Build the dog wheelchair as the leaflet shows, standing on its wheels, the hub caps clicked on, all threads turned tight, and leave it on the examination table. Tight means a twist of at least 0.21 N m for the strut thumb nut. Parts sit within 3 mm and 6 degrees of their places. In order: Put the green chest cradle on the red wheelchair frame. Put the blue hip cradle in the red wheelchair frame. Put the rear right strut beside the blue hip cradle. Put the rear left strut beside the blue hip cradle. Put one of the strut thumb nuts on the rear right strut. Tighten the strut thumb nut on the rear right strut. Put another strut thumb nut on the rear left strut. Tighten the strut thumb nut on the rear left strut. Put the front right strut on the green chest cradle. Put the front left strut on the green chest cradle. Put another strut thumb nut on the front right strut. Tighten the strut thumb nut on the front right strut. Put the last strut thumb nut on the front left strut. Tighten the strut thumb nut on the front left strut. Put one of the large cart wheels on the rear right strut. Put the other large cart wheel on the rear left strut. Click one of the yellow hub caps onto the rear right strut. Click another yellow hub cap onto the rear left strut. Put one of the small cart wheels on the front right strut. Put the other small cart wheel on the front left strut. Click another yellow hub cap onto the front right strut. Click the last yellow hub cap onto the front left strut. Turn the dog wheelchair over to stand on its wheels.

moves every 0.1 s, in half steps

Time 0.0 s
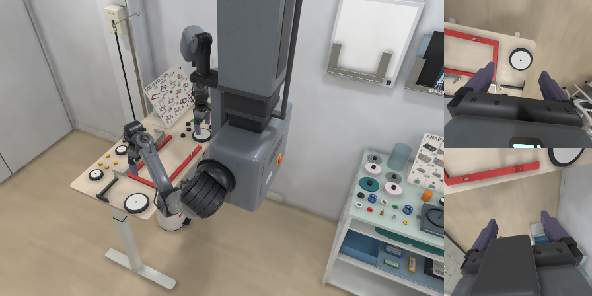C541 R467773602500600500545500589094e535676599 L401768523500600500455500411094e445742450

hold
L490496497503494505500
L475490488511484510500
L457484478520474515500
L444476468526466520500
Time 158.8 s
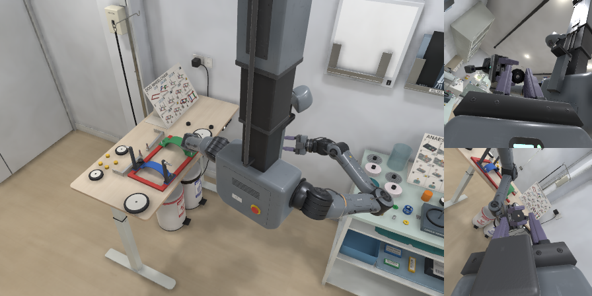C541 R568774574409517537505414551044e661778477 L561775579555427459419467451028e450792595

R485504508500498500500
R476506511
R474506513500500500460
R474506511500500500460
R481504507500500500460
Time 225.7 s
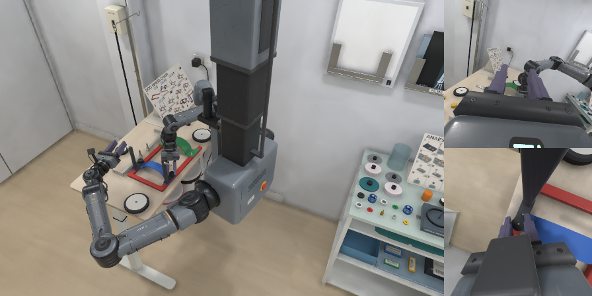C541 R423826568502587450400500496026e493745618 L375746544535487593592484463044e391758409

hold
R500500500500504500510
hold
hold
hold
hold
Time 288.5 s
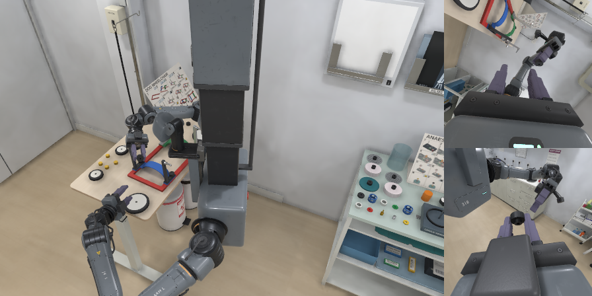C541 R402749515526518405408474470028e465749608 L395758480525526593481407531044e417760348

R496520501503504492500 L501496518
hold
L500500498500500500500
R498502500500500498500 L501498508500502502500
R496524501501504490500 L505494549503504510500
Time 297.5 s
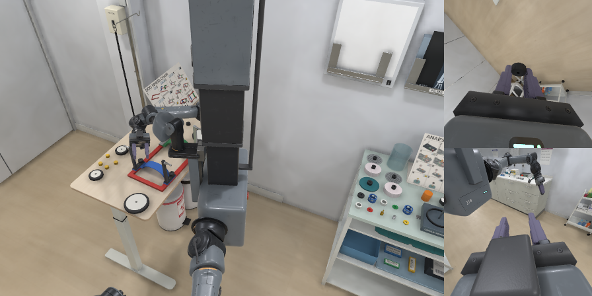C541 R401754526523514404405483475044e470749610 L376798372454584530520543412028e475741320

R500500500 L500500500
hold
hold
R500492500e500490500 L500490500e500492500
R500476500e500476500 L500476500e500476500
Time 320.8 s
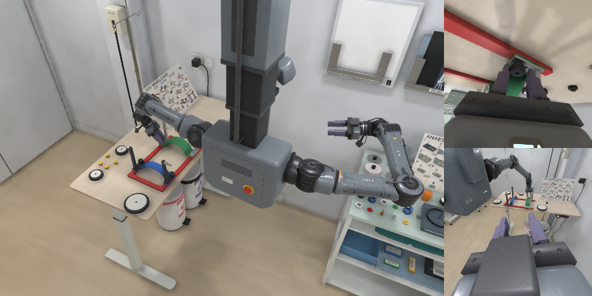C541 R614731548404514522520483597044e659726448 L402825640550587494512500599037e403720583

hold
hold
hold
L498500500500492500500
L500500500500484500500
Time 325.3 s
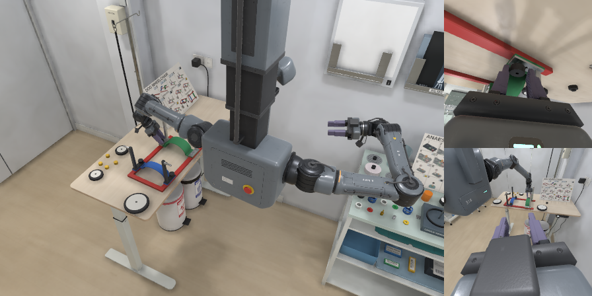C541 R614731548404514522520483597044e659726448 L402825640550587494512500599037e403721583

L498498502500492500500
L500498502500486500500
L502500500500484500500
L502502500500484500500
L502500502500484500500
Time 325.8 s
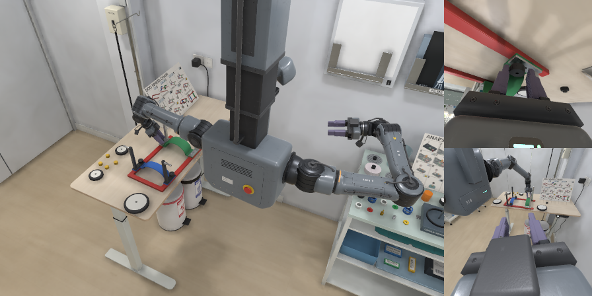C541 R614731548404514522520483597044e659726448 L402825640550587501499500600037e400722579

L500500502500484500500
L498500500500482500500
L500500502500466500500e489466474
L499500504500444500500
L497498504500424500500
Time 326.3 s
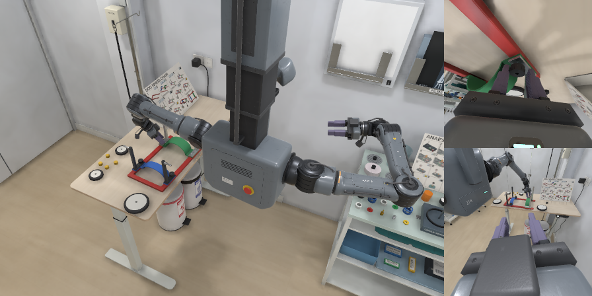C541 R614731548404514522520483597044e659727448 L401826641546587518463500593037e397715572

L497498506500410500500
L497500504500400498500
L495500503502394500500
L494500503502394500500
L494500503500398500487
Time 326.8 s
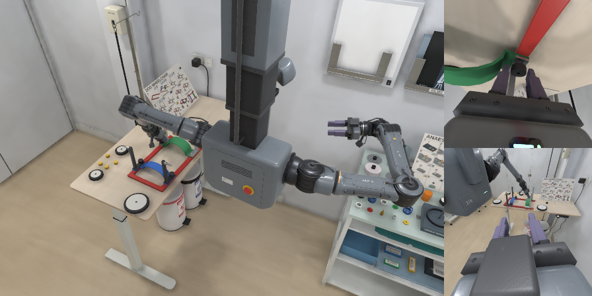C541 R614731548404514522520483597044e659727448 L400826642511587549403500522037e392708558

L494498501500406500500
L494498501500416500500
L494500499500426500500
L496500499500436500500
L500500502500470500500
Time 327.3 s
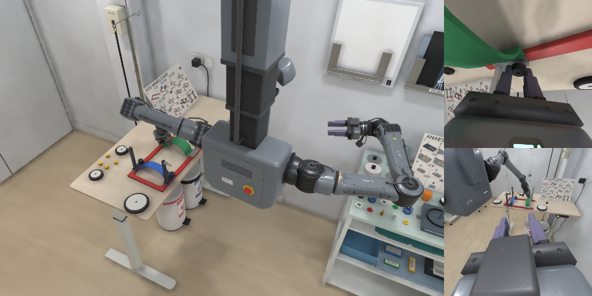C541 R614731548404514522520483597044e659727448 L399825642477587544411500454028e392712561

L501500504500516500496
L503500505500546500500
L504500503500560500500
L504500503500568500500
L506500503500576500500
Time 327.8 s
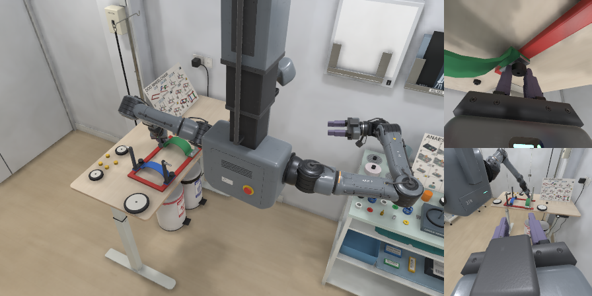C541 R614731548404514522520483597044e659727448 L400825642502587550400500502027e392708558

L506500503500584500500
L506500501500590502500
L504500501500594502500
L502500500500594500500
L502500498502590500500
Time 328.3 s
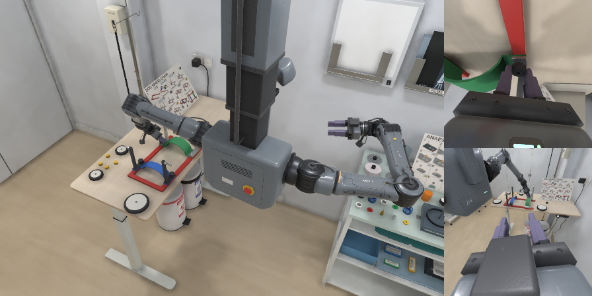C541 R614731548404515522520483597044e659727448 L402825641540587530438501578027e394710564

L500500500502584502500
L498500500502576502500
L498500500502568502510
L498500502502552500500
L497500504502530500500e509534523
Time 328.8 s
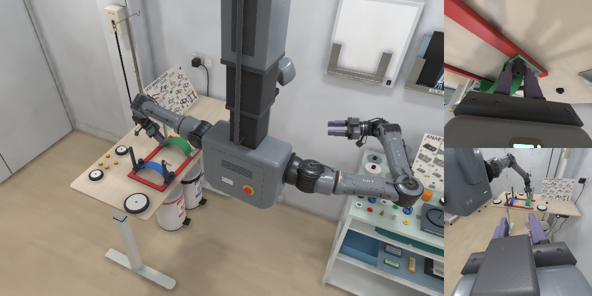C541 R614731548404514522520483597044e659727448 L402825640550587502495501600032e399718577

L497500504502518500500
L502502502502516500500
L498502498500514500500
L496498497500512500500
L498500500500514500500
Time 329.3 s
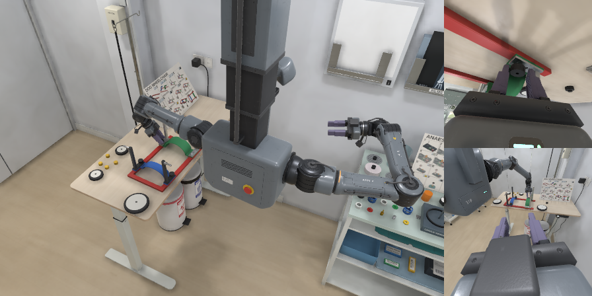C541 R614731548404514522520483597044e659726448 L401825640550586496509500600037e402723581

L502500500500510500500
hold
hold
hold
L498500502500494500500
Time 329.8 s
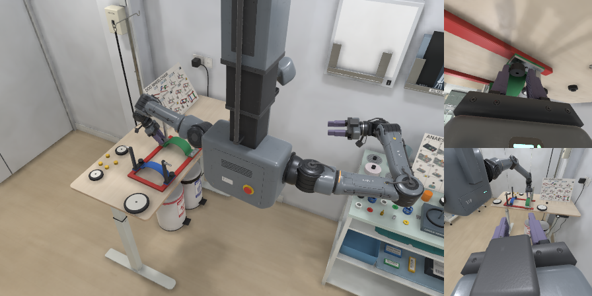C541 R614731548404514522520483597044e659726448 L402825640550587494511500599037e403722583

L500500502500490500500e491524489
L502502500500490500500e490520486
L504500501500488500500e488496482
L500498500500488500500
L498500500500486500500
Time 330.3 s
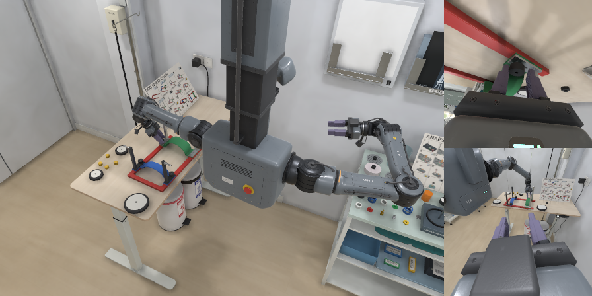C541 R614731548404514522520483597044e659726448 L402825640550587500500500600037e400723579

L500502500500486500500
L500500500500488500500
L500500502500488500500
L500500502500478500500
L497498504500456500500e485462466
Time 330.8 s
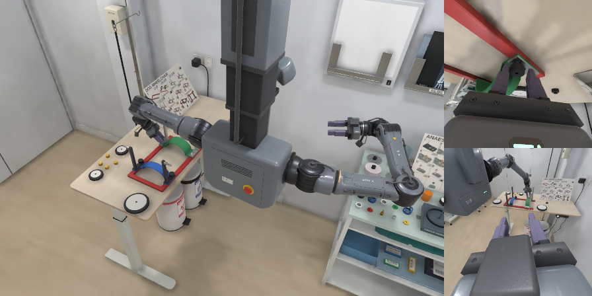C541 R614731548404514522520483597044e659726448 L402826641549587509482500598037e398719575

L497498504500436500500
L497500504500418500500
L499500504502404500500
L497500504502396500500
L494500503500394500500
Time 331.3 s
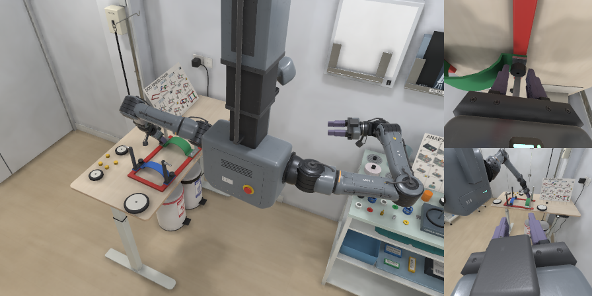C541 R614731548404514522520483597044e659726448 L401826642525587543413500550037e392710560

L494498503500396500500
L494498503500400500487
L494500501500410500500
L494500499500422500500
L494498499502432500500
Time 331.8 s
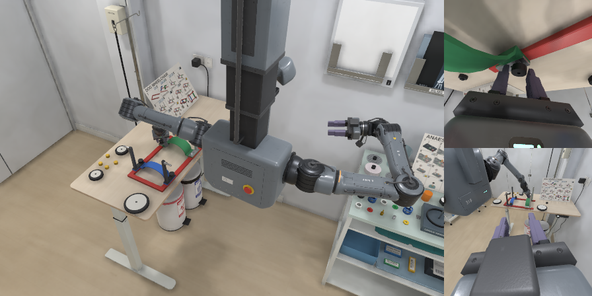C541 R614731548404514522520483597044e659726448 L399825642484587547405500468032e391711558

L496500499500448502500
L500500502500492500500
L504502503500534500500
L504502503500556500493
L504502503500564500504
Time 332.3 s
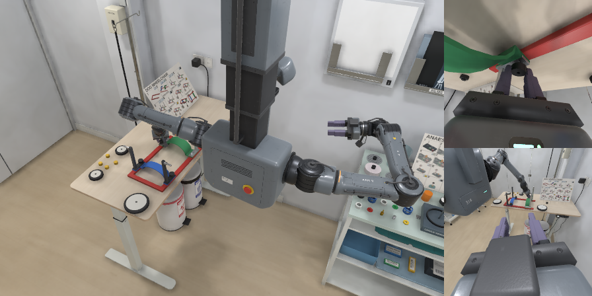C541 R614731548404514522520483597044e659726448 L400825642491587549402500482029e391710558

L504502503500572500500
L506502501500580500500
L506502501500588500500
L504502499500592502500
L504502499500594502500
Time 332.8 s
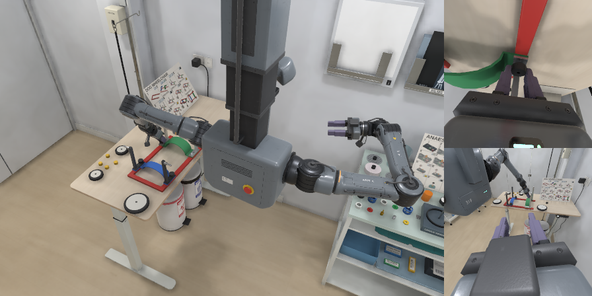C541 R614731548404514522520483597044e659726448 L401825642530587540419501558029e392709560

L502502498502594500500
L500502498502588500500
L500502498502582502500
L498502500502574502500
L498502502502562500510
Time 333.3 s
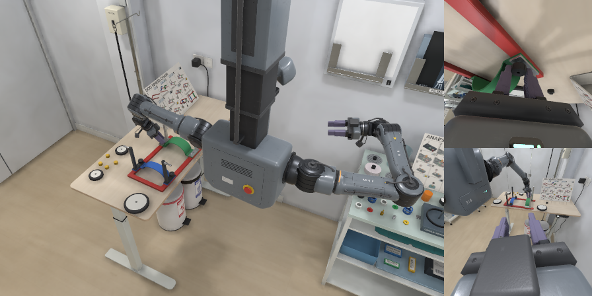C541 R614731548404515522520483597044e659726448 L402825640549587507483501599029e397716574

L497502504502540500508e514542532
L497502504502522500500
L497500504502514500500
L497500504502514500500
L498500502502514500500
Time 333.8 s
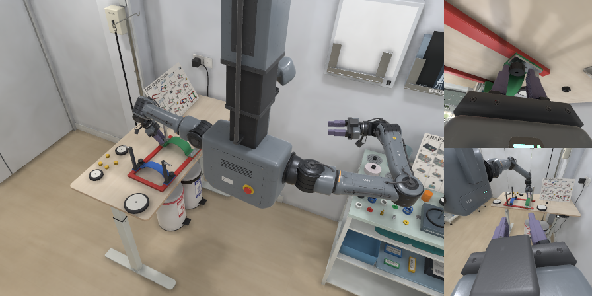C541 R614731548404514522520483597044e659726448 L402825640550587498504500600037e401724580

L496500497500512500500
L498500498500512500500
L502502500500510500500
hold
hold
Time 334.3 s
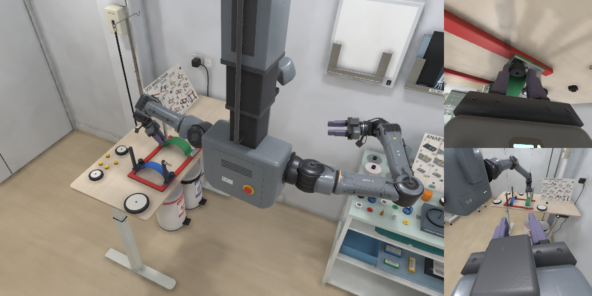C541 R614731548404514522520483597044e659726448 L402826640550587494512500599037e403722583

hold
L496500501502492500500e491520489
L497500508502486500500e490540484
L502502512502484502500e493568489
L506502503500486500500e497580490
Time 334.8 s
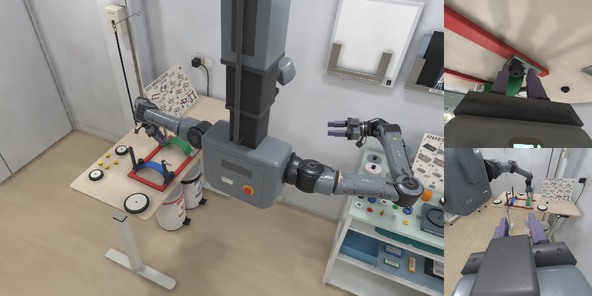C541 R614731548404514522520483597044e659726448 L401826641549587500502499600037e402731581

L507500495498486498500
L503500494498486498500
L499500496498484500500e489526474
L500500500500480500500
L500500502500474500500e483532449
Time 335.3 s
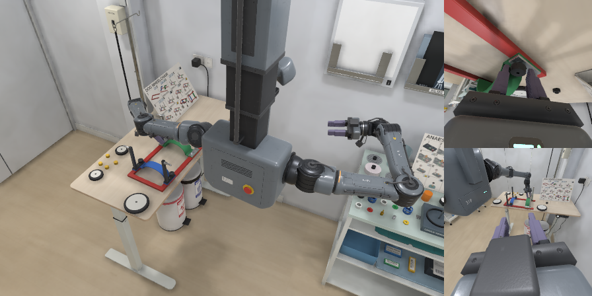C541 R614731548404514522520483597044e659726448 L402826641550587507485500599037e399744574

L498500500500468500500
L497498504500468500500e483524445
L499500504500466500500e483520445
L499500506500444500500e482532415
L497500506502418500500e488556387
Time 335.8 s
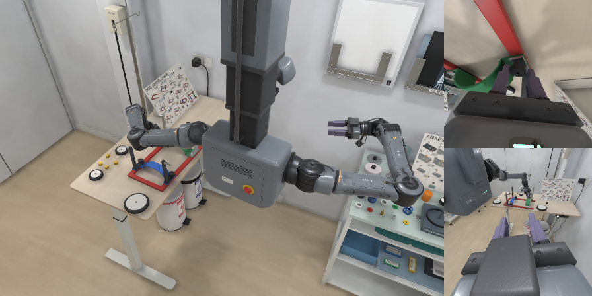C541 R614731548404514522520483597044e659726448 L401826642541587527445500583037e394752557

L496500501502402500500
L495498503502392498500
L495498505502394498500
L495500503500400500488
L495500503500408500500
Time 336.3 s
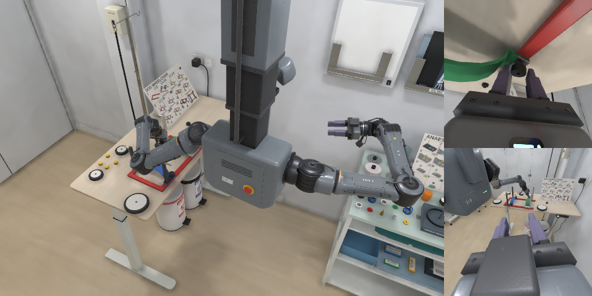C541 R614731548404515522520483597044e659726448 L400825642500587550400500501037e398771534

L496500501500418500500
L496500499500428500500e509514519
L496500499500440500494
L500500500500480500500
L502500500500524500500
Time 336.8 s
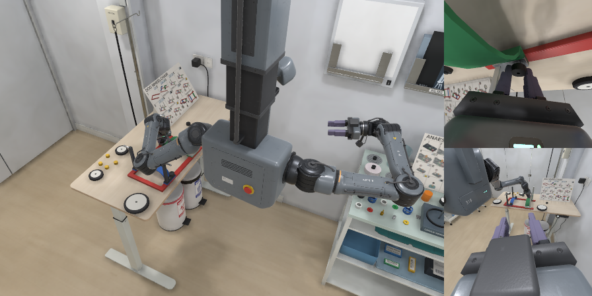C541 R614731548404514522520483597044e659726448 L399825642478586545409500457028e401775538

L502500500500552498500
L504500501500562500500
L504502501500570500500
L504502501500578500500
L504502499500586500500
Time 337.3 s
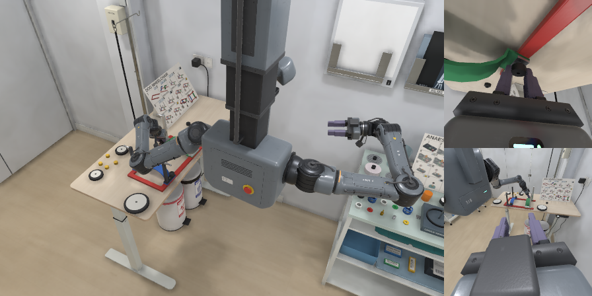C541 R614731548404514522520483597044e659726448 L400825642511586549402500522028e398770534

L504502499500590502500
L505502497500592502500
L505502497500594502500
L505502497498590502500
L503502494500584502500
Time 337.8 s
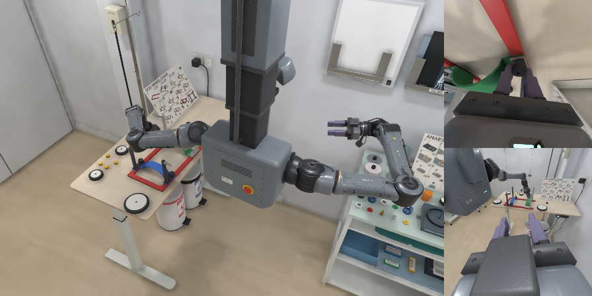C541 R614731548404514522520483597044e659726448 L402825641545586523454500589028e393752554

L503502496500574502500
L503502496500566502510
L500502498500558502509
L500502498500552502500
L498500498500536502500
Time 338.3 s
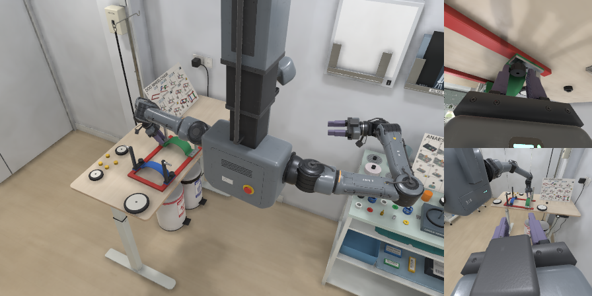C541 R615731548404514522520483597044e659726448 L402826640550586495509500600037e402730581

hold
L496500499500502502500
hold
hold
L500500500
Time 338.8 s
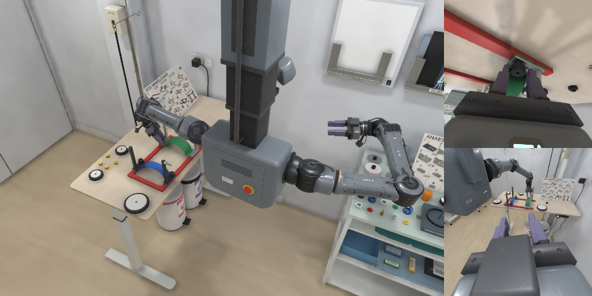C541 R614731548404514522520483597044e659726448 L402825640549587494512500599037e404728584

hold
hold
hold
L499500504502478500500
L499502506502456500500
L502504498498450498500
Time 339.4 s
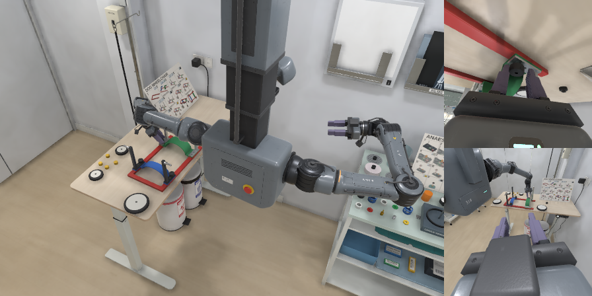C541 R614731548404514522520483597044e659726448 L402826641549587503495499600037e399736577

L503502496498450498500e471582417
L500500502498446500500e474558412
L495500503500430502500e472548395
L495498507502412500500
L493498505502400500500
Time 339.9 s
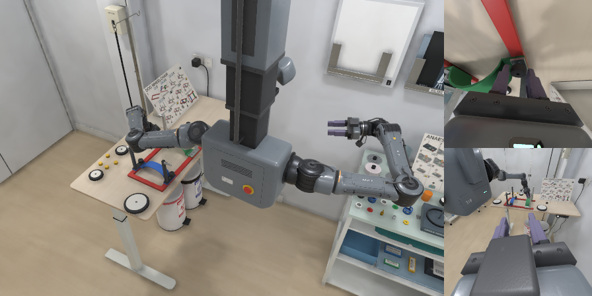C541 R614731548404514522520483597044e659726448 L401826641538587531437500578037e393755550

L495498505500394500500
L497498508500394500500
L495500505502398500488e532562460
L494500501502408500500
L494500499500418500500
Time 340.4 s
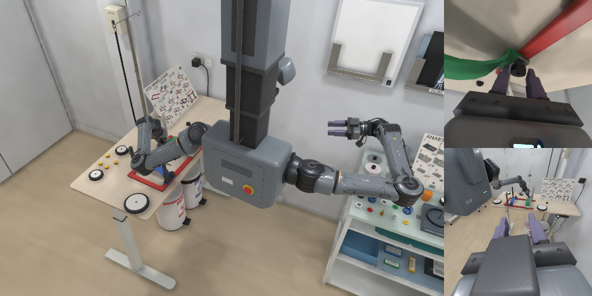C541 R614731548404515522520483597044e659726448 L400826642496587550400500492037e399773534

L494498501500428500500
L496500499500440500500
L498500500500480500492
L502500500500524500500
L502500500500550500500
